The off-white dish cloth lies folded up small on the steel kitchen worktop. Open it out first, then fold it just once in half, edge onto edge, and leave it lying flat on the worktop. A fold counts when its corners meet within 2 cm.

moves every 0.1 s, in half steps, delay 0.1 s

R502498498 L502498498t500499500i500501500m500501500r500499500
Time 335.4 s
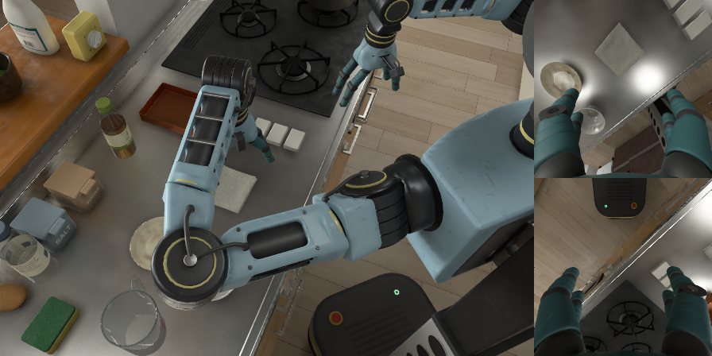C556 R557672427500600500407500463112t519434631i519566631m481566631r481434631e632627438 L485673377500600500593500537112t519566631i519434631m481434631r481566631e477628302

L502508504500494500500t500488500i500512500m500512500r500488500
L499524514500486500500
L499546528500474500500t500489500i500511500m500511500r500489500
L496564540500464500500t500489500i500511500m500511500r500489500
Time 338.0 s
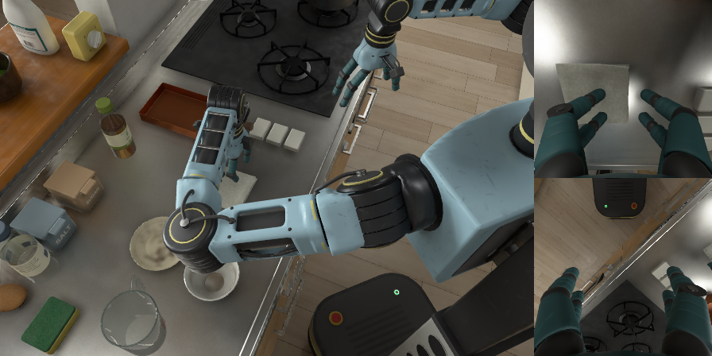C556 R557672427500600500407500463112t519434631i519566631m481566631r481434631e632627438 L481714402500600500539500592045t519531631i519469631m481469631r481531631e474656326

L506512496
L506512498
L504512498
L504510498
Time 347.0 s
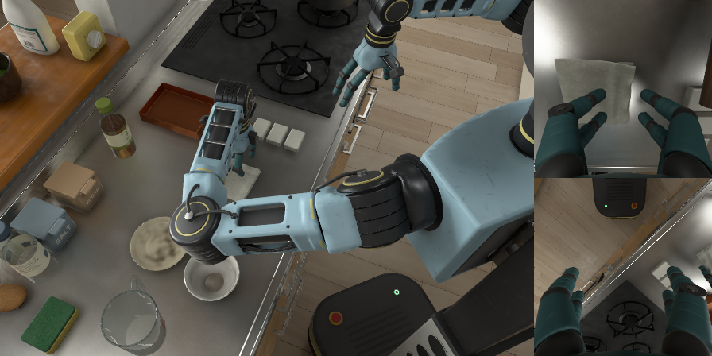C556 R557672427500600500407500463112t519434631i519566631m481566631r481434631e632627438 L484715408500600500539500592044t519531631i519470631m481469631r481530631e475660331

hold
L504502498
L504506498
L504510498
L502512500
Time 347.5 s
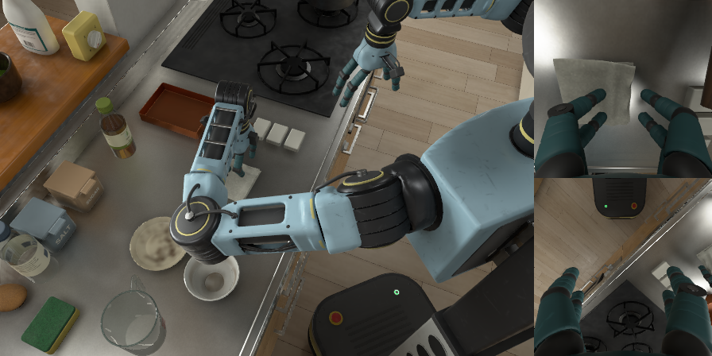C556 R557672427500600500407500463112t519434631i519566631m481566631r481434631e632627438 L484716407500600500539500592044t519531631i519470631m481469631r481530631e476660331

L502514500
L502512500
L502510498
hold
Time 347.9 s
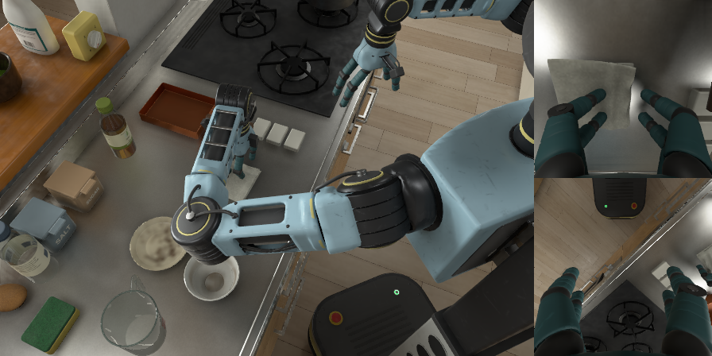C556 R557672427500600500407500463112t519434631i519566631m481566631r481434631e632627438 L484718408500600500539500592044t519531631i519470631m481469631r481530631e476661332

hold
L502502498
hold
hold
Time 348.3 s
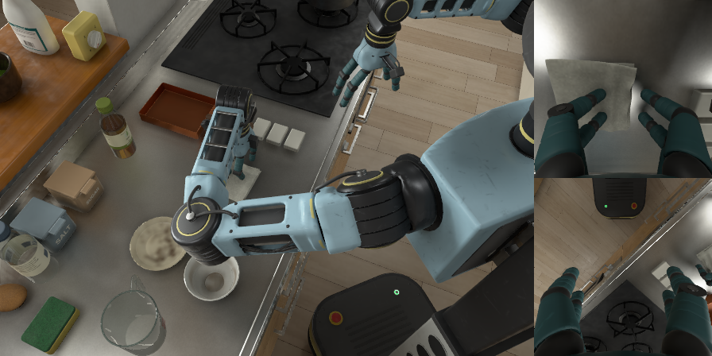C556 R557672427500600500407500463112t519434631i519566631m481566631r481434631e632627438 L484719408500600500539500592044t519531631i519470631m481469631r481530631e476661331

hold
L502500500
hold
L502502500
hold
L502502498
Lm500501500
L502502498i500499500
hold
L502504498
L502498498
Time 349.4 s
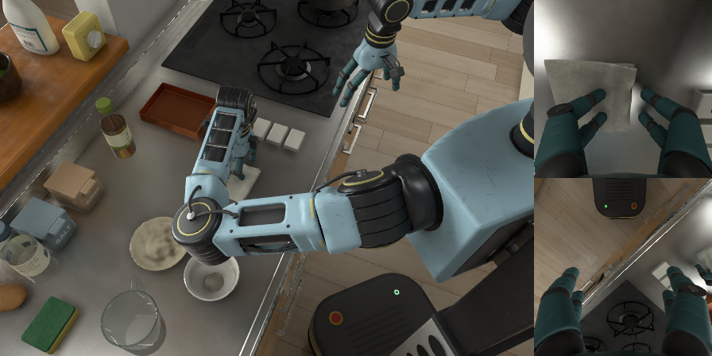C556 R557672427500600500407500463112t519434631i519566631m481566631r481434631e632627438 L484719408500600500539500592044t519531631i519470631m481469631r481530631e476661332

Li500499500
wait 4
Lm500500499
hold
hold
Lt500492500i500505500m500504501r500494500
hold
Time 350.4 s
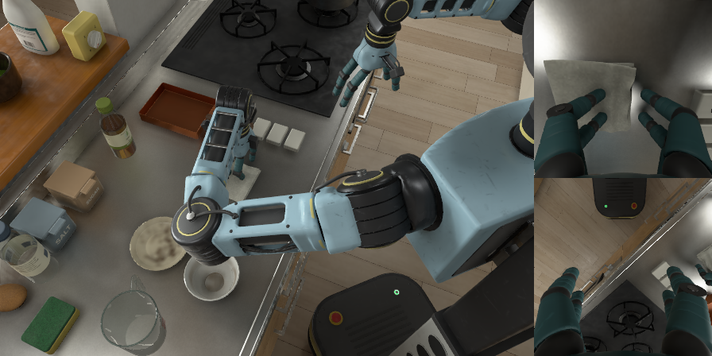C556 R557672427500600500407500463112t519434631i519566631m481566631r481434631e632627438 L484719408500600500539500592043t519529631i519470631m481470631r481529632e476661331

Lt500492500i500505500r500494500
Lt500495500i500505500m500505500r500494500
Li500505500m500505500r500494500
Li500505500m500506500
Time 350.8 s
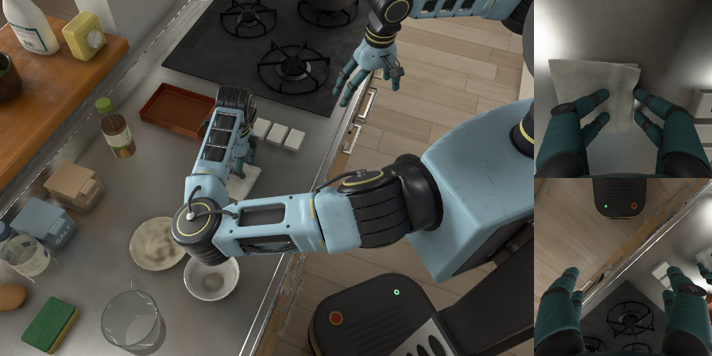C556 R557672427500600500407500463112t519434631i519566631m481566631r481434631e632627438 L484719407500600500539500592028t519521631i519476631m481475631r481522632e476661331

Li500504500m500505500
Li500503500
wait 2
Lt500495501i500503501m500503501r500497501
hold
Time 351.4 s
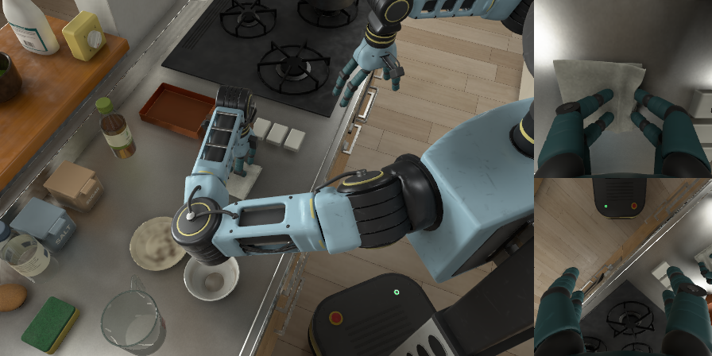C556 R557672427500600500407500463112t519434631i519566631m481566631r481434631e632627438 L484719408500600500539500592024t519520631i519480631m481480631r481519632e476661331

Lt500494501i500503501m500503501r500497501
Lt500493500i500503501m500504501r500496500
Lt500493499i500504500m500504500r500495499
Li500505500m500505500r500494499
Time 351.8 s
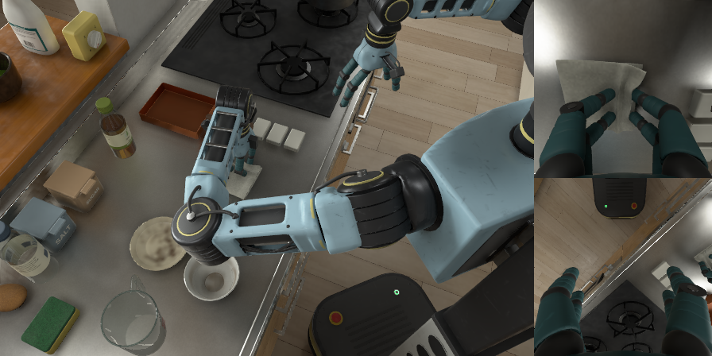C556 R557672427500600500407500463112t519434631i519566631m481566631r481434631e632627438 L484719407500600500539500592013t519512632i519483632m481483633r481516632e476661331

Lt500497499i500505499m500506499r500494499
Li500505499m500506499r500495499
Li500505499m500506499
hold
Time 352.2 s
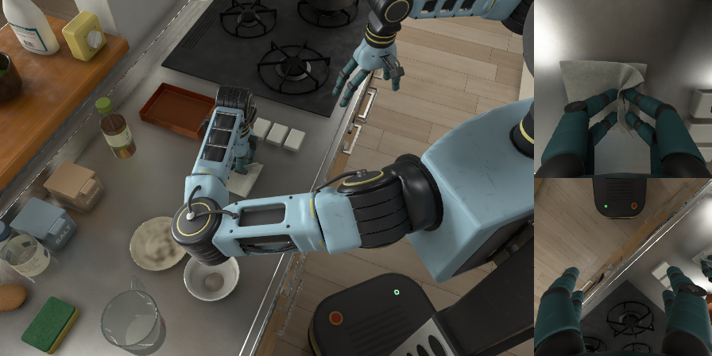C556 R557672427500600500407500463112t519434631i519566631m481566631r481434631e632627438 L484719407500600500539500592005t519509631i519488632m481488632r481510631e476661331

hold
hold
L504496502
L504490504
L506482506
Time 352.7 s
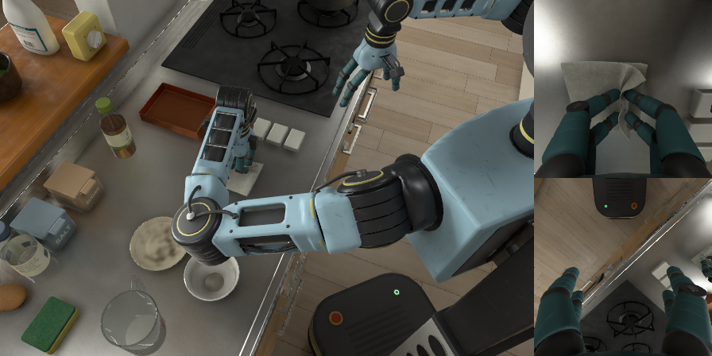C556 R557672427500600500407500463112t519434631i519566631m481566631r481434631e632627438 L484718408500600500539500592003t519509631i519490632m481491632r481510631e476661332

L508472508
L508466510
L506464508502500500500
L498458492508500496500
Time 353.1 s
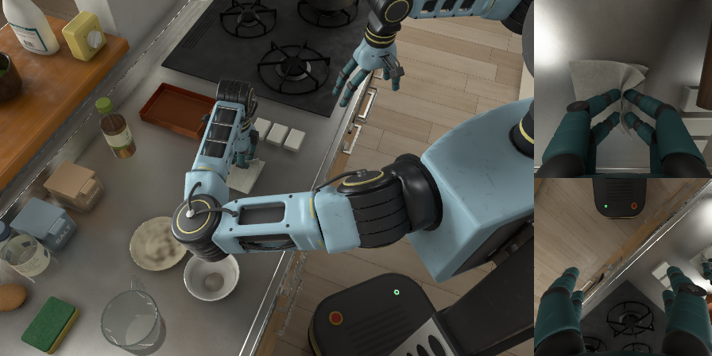C556 R557672427500600500407500463112t519434631i519566631m481566631r481434631e632627438 L484714409500600500539500592003t519509631i519490631m481491632r481510632e476661333

L489450471514500495500
L477442441523500489500
L468440414529500487500
L461454396533500484500
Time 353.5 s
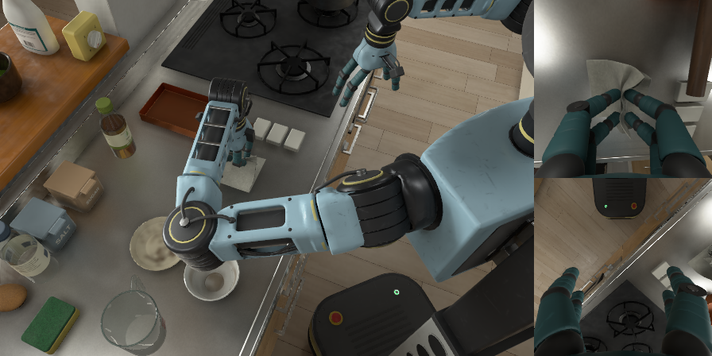C556 R557672427500600500407500463112t519434631i519566631m481566631r481434631e632627438 L481707403504599510539489591003t519509631i519490631m481491632r481510632e473652321

L457472386535500484500
L456500384537500484500i500502500e548312382
L455524388537500484500
L455548398537498486500
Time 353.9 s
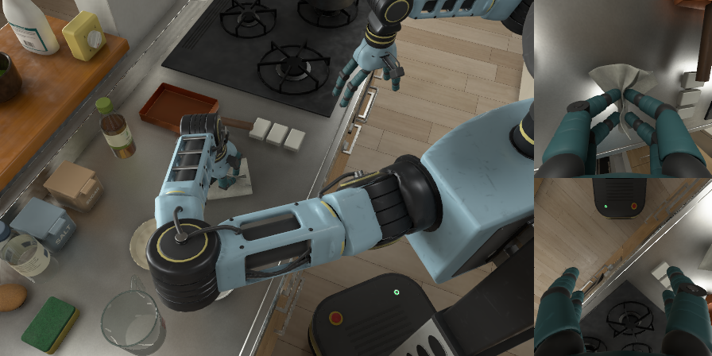C556 R557672426500600500407500463112t519434631i519566631m481566631r481434631e632627438 L476705386513595528539469587002t519509631i519490632m481491632r481510631e478624301

L456562410533496488500
L463566428524496491500
L475558447
L486540467508498498500
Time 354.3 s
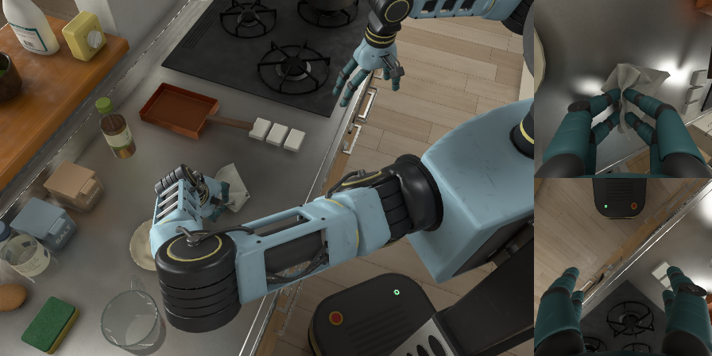C556 R557672426500600500407500463112t519434631i519566631m481566631r481434631e632627438 L470715375519589542535454582002t519509631i519490632m481491632r481510631e482619295

hold
hold
hold
hold
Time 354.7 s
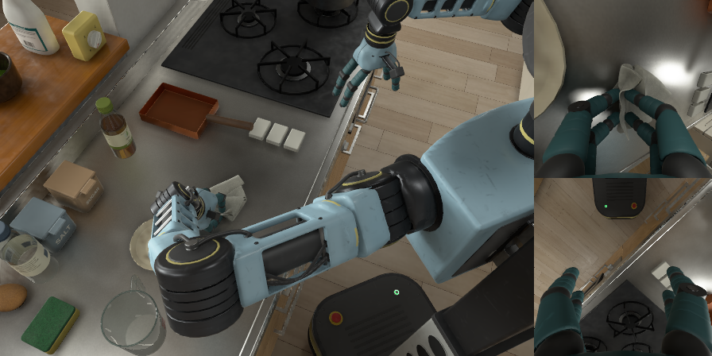C556 R557672427500600500407500463112t519434631i519566631m481566631r481434631e632627438 L469717373519588544534452581002t519509631i519490632m481491632r481510631e482620294

hold
L506486504496500502500
L509468512490500506500
L515440523482500507500
L518416535475500511500
